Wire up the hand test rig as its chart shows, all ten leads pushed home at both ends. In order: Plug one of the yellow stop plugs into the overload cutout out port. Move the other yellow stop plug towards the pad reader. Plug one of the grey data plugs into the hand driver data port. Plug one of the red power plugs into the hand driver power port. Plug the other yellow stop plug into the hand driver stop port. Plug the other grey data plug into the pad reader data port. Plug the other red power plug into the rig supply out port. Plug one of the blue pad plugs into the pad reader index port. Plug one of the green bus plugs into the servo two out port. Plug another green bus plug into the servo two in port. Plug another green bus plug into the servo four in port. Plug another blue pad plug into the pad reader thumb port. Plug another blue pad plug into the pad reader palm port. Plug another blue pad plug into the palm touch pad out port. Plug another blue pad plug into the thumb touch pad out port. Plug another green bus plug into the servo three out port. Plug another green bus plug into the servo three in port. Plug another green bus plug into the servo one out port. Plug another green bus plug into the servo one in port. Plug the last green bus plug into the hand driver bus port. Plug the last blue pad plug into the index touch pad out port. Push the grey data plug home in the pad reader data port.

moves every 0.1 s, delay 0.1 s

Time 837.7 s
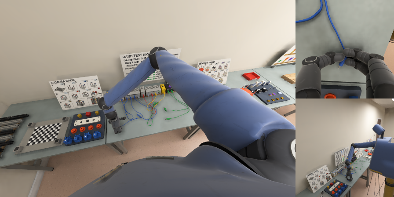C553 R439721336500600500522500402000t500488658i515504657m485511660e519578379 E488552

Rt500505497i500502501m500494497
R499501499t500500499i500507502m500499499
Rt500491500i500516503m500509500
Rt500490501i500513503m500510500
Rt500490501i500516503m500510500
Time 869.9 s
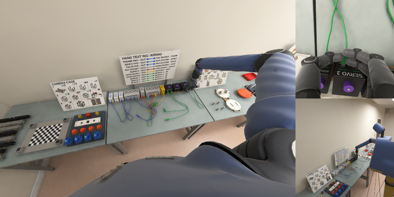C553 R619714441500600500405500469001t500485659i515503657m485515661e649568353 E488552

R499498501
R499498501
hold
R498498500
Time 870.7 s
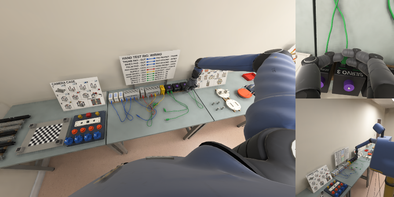C553 R619714443500600500405500469000t500486659i515502656m485515661e648569354 E488552

hold
R499498499
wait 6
R499498499t500511494i500498499m500485491
R499498500m500484491
R499498501t500512494i500498499
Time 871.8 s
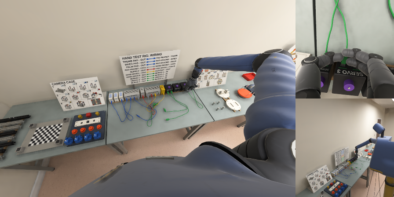C553 R619714443500600500405500469000t500486659i515501656m485515661e648569354 E488552

R498498502
R498498502
R498499503m500483490
hold
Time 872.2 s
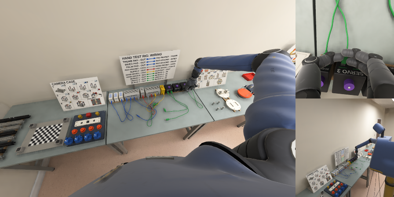C553 R618715444500600500405500469000t500486660i515501656m485515661e647569355 E488552

R499498498
R500498498
R500498498
hold
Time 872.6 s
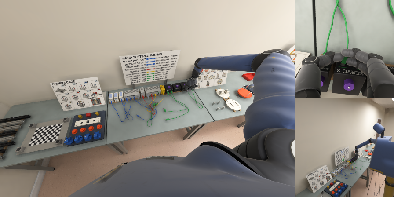C553 R619715444500600500405500469000t500486660i515501656m485515661e647569355 E488552

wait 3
R500498498
R501497499
hold
R500498500
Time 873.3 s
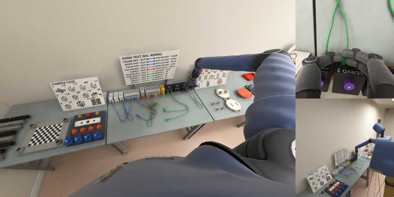C553 R619714443500600500405500469000t500487660i515501656m485515661e648569354 E488552

R500498501
hold
R499497502
hold
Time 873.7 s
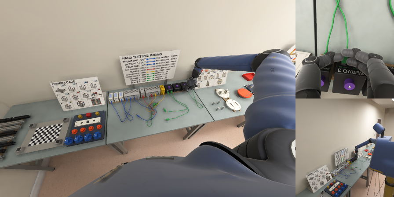C553 R619714444500600500405500468000t500487660i515501656m485516661e647569355 E488552

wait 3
R500498500t500508495m500487493
R500498499t500502499i500499500m500496498
Rt500499500i500501500m500501500
R500498498t500497500i500503500m500502500
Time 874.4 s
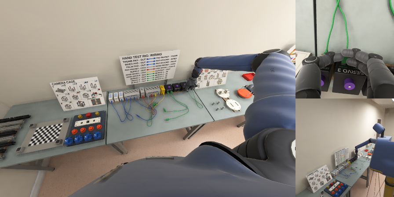C553 R619714444500600500405500469000t500486660i515501656m485516662e647569355 E488552

R500498496t500496500i500504500m500504500
R500497493500501500500t500495500i500506501m500505500
R500497491500506500500t500497499i500511502m500504499
R500497490500510500500t500499499i500510503m500499499
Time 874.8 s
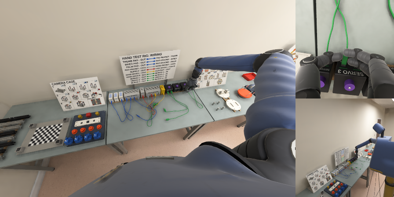C553 R619714442500600501404500470009t500482660i515506656m485520661e649569354 E488552

R497498493500508500500i500508503m500496499
R494497497
hold
hold
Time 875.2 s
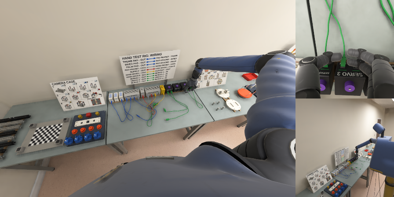C553 R618714440500600501402500479012t500481659i515515660m485517660e650569352 E488552

hold
hold
Ri500501500
R500498498
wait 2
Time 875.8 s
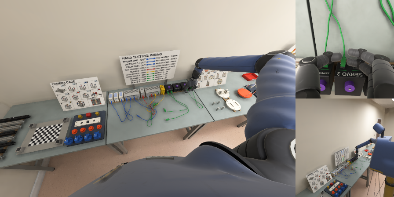C553 R618714440500600500402500479013t500481659i515516660m485517660e650569352 E488552

hold
R498499498
R497499498
R497498498
hold
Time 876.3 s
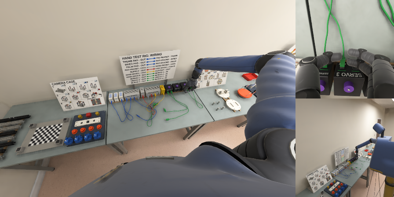C553 R618714440500600500402500479013t500481659i515516660m485517660e650569352 E488552

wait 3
R499498499
R498498500
R498499501
R498499501
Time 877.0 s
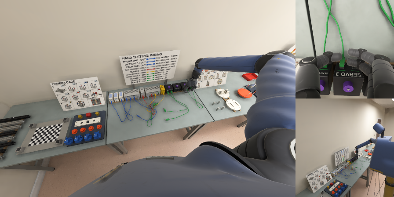C553 R617714440500600500402500479013t500481659i515516660m485517660e650569352 E488552

R498498501
R499498501
R499498501
R498498501t500501499
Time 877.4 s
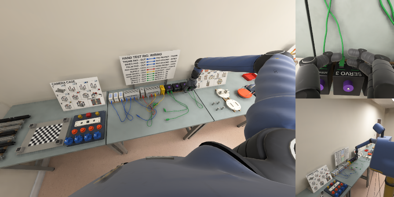C553 R617714441500600500402500479013t500481659i515516660m485517660e649570353 E488552

R498498502
R498498503
R497498503
R497497503
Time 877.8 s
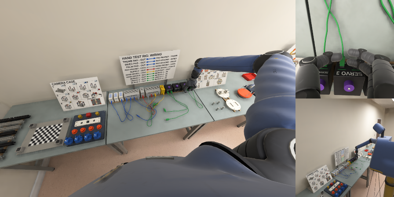C553 R617714441500600500402500480012t500482658i515516660m485517660e649570353 E488552

R497497504
R496497505t500501500
R496498505
R497498504
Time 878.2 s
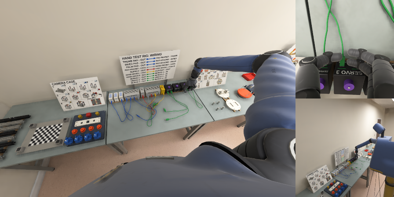C553 R617714442500600500402500480012t500482658i515516660m485517660e648570354 E488552

R497498504
hold
hold
hold
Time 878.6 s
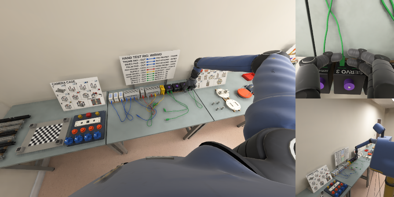C553 R617714443500600500402500480012t500482658i515516660m485517660e648570355 E488552

R497498503
R497498502
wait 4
Rt500502500
hold
hold
R497498500t500501500
R497497498
R499496496
R501494495
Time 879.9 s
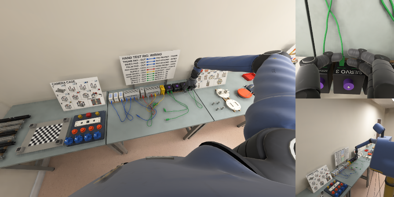C553 R617714442500600500402500479012t500482659i515516660m485517660e649570353 E488552

R501490494
R500488494t500499500
R500491496
hold
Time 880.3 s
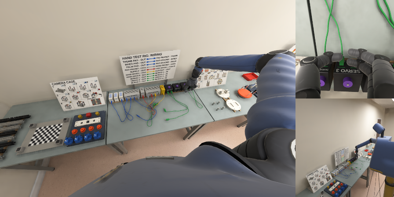C553 R617711440500600501402500479011t500482659i515516660m485517660e651568351 E488552

hold
hold
hold
R500493496t500498500i500502500m500502500e498497502
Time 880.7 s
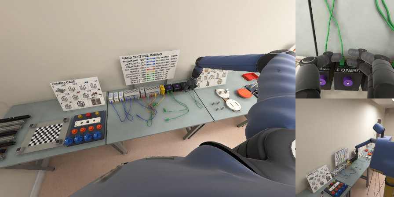C553 R617711440500600500402500479012t500482659i515516660m485517660e651568351 E488552

R501487492t500496500i500504500m500504500
R500482485500498500500t500494500i500506500m500506500
R496480479500496500500
R488483475500490500500
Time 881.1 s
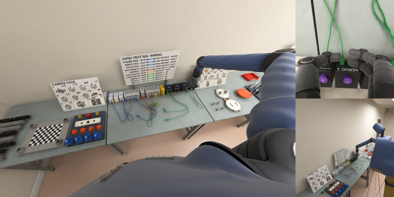C553 R618707437500600500402500478019t500478659i515520660m485520660e654566349 E488552

R479491472499485500500
R476495470499483500500
R475496470500482500500
R476496468500481500500e505496496
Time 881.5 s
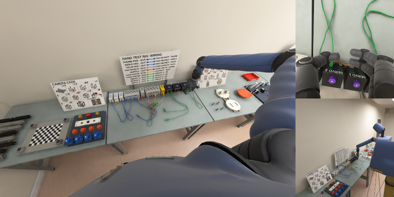C553 R610703426500600501409500459024t500476659i515523660m485523660e660563344 E488552

R477496467499481500500
R476495468499482500500
R475494469499482500500
R476496468499482500500
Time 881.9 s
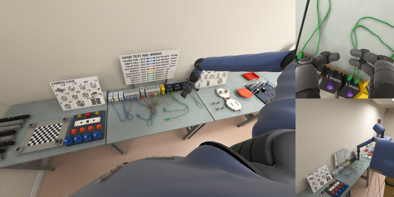C553 R599699410500600501426501432025t500476659i515523660m485523660e663558341 E488552

R476497468499482501500
R476497469499482501500e500498500
R476497469500482500500
R475497469500482500500
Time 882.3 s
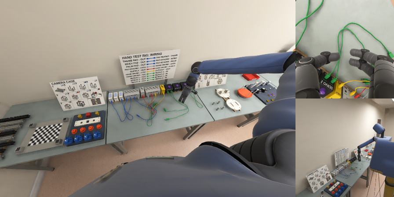C553 R588699397500600501448500415025t500476659i515523660m485523660e663558341 E488552

R475499468499482500500
R474502469499482500500
R473506468499481500500e492503508
R471507468500481501500
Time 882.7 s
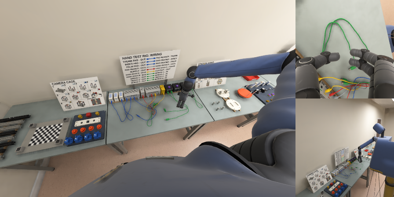C553 R579700385500600500471501404025t500476659i515523660m485523660e662559343 E488552

R471509468500482501500
R471511468500482500500e486509514
R471509469500482500500
R472510468499482500500
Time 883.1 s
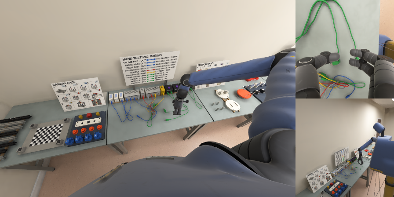C553 R567706371500600501499501400025t500476659i515523660m485523660e656564348 E488552

R474512469499483500500
R480517476500487500500
R488521485500493501500e490514507
R495519493500497501500
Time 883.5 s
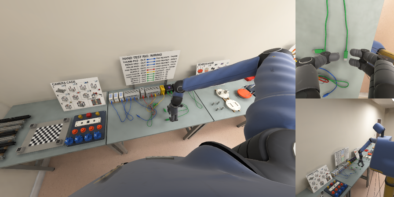C553 R556712359501600500524500403025t500476659i515523660m485523660e648569355 E488552

R499513497
R500505498
hold
hold
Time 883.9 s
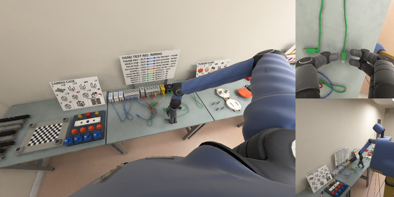C553 R555717357500600500526500403025t500476659i515523660m485523660e646571356 E488552

hold
hold
R499499500
hold
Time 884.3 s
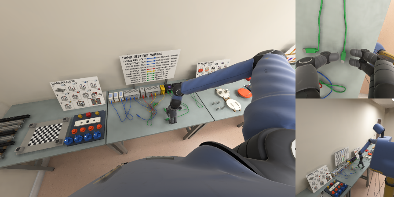C553 R555716357500600500526500403025t500476659i515523660m485523660e646571356 E488552

R499499500
hold
R499499499
hold
R499499499
R498502500
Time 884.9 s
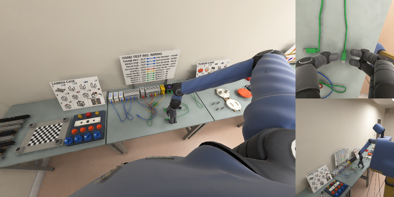C553 R555717358500600500526500403025t500476659i515523660m485523660e646571356 E488552

R498505501
R498507500
R498508499
R499507499
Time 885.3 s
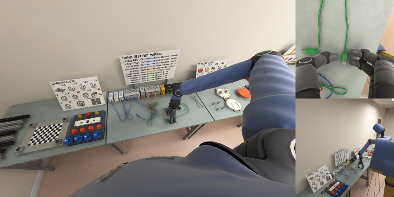C553 R554720358500600500526500403025t500476659i515523660m485523660e644573357 E488552

R500505499
hold
hold
hold
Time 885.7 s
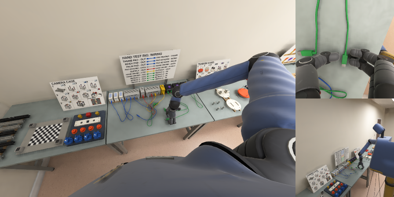C553 R554722358500600500526500403025t500476659i515523660m485523660e644574357 E488552

R499500499
Rt500506500i500496500m500496500
Ri500495500m500495500
R499499499t500506500m500495500
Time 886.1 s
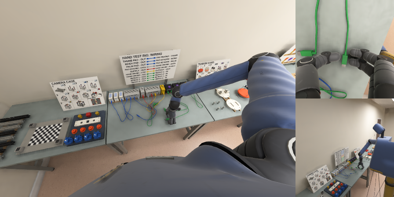C553 R554722358500600500526500403020t500479659i515521660m485521660e644574357 E488552

Ri500495500m500495500
Rt500503500i500495500m500495500
Rt500503500i500495500m500495500
Rt500499500i500495500m500500499
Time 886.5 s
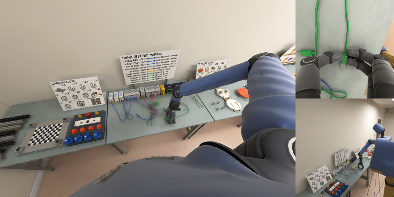C553 R554722358500600500526500403010t500483659i515515660m485515661e644574357 E488552

Ri500495500m500501499
Ri500495500
Rt500501499i500500499
Rt500503498i500500499m500498499
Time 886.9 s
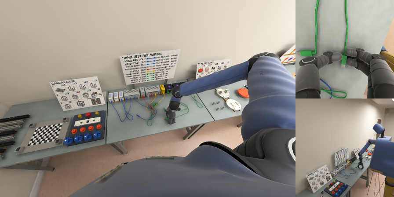C553 R554722358500600500526500403009t500482659i515510660m485516660e644574357 E488552

Rt500505497i500499498m500496498
Rt500506497i500497498m500495498
R499498499i500496498
R500495499i500495498
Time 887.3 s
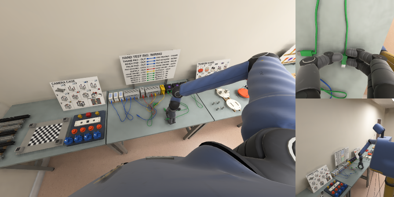C553 R554722358500600500526500403007t500484658i515511660m485515659e644574357 E488552

R500490499t500506498m500495499
R500483499
R502476500i500495497m500494497
R504471500500502499500e510482495
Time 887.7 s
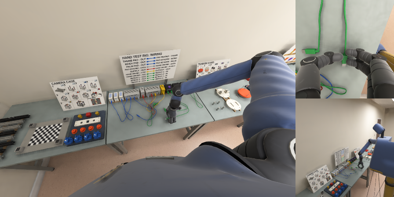C553 R555717358500600500526500403006t500484658i515511660m485515660e645572356 E488552

R507469500500504499500
R510470502500507500500
R515471504500509500500
R518472504499511499500
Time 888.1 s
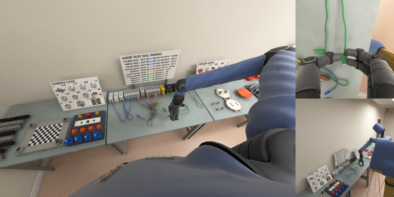C553 R559705359500600501518501402006t500484659i515511660m485515660e651565353 E488552

R519472504499513499500e519483483
R519474506500513499500
R520476506500513499500
R522481507500514500500
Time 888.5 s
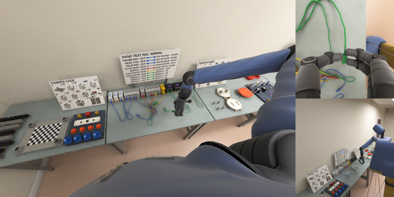C553 R568691362500600500499500400006t500484659i515511660m485515660e660556345 E488552

R523487508500516500500
R525492509500516499500e517495480
R526494511500517499500
R525496511500517499500
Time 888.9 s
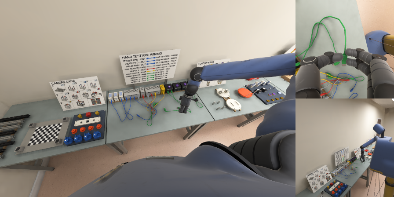C553 R578688367500600500475500403006t500484659i515510660m485515660e668555335 E488552

R526496510500517499500
R526494510500516500500
R527494510501516500500
R525496512501516499500
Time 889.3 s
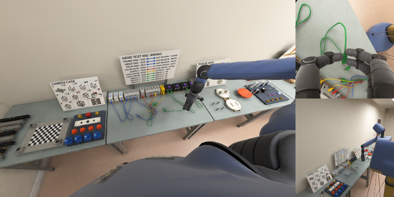C553 R590687372500600500451500413006t500484659i515510660m485515660e675555326 E488552

R521499516500516499500
R518502521500515500500e501498498
R515504524501515500500
R513505526501514499500t500506497m500493496
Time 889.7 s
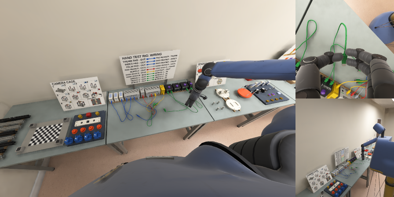C553 R600688380500600500432500427006t500484659i515510660m485515660e677555322 E488552

R513506527500514499500
R513505528501514500500
R513505527501514500500
R513505527501514500500
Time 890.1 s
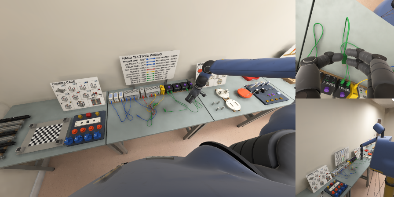C553 R606692393500600500418500443006t500484659i515510659m485515660e675556325 E488552

R513505527501513499500e492501512
R512506528501513499500
R508507529501512499500
R504509529501509499500
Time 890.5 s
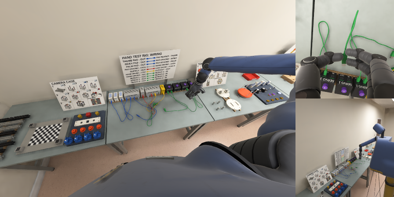C553 R612694406501600500408500461006t500484659i515510659m485515660e672556331 E488552

R500512529501506499500
R498513529501505499500e479507525
R496514528501504498500
R494515528502503498500
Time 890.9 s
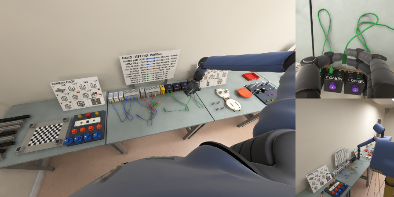C553 R612702420502600500404502471006t500484659i515510659m485515660e661559343 E488552

R494516526502503498500
R495518524
R496519522501501499500
R496518519e479512518
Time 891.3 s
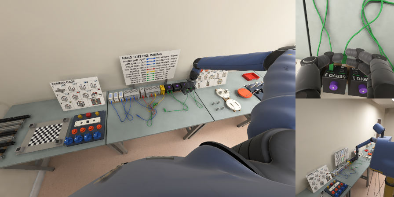C553 R610709431504600500404504474006t500484659i515510659m485515660e654563349 E488552

R495513517
R496505513501500500500
R497499508i500495499
R499499502
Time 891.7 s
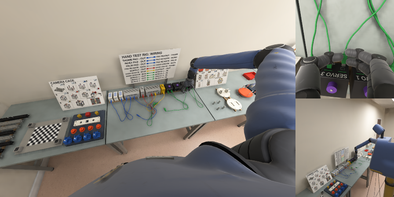C553 R609712438504600500403504475004t500485659i515508658m485515660e647564355 E488552

Ri500498499m500491495
hold
hold
hold
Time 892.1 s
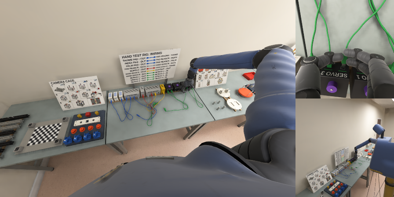C553 R609712438504600501403504475003t500485659i515505657m485515660e646565356 E488552

R500497499501500503500
R501496499501499505500
R502495499500499506500
R501495499500499506500
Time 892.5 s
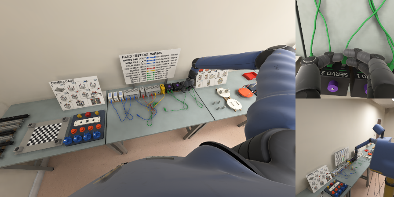C553 R609712438499600502404500474003t500485659i515505657m485515660e649565354 E488552

hold
hold
hold
R500498499
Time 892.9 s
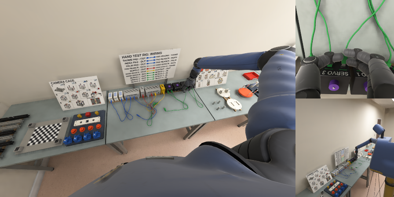C553 R609711439495600501404495473003t500485659i515505657m485515660e650565353 E488552

hold
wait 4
R499498498
hold
hold
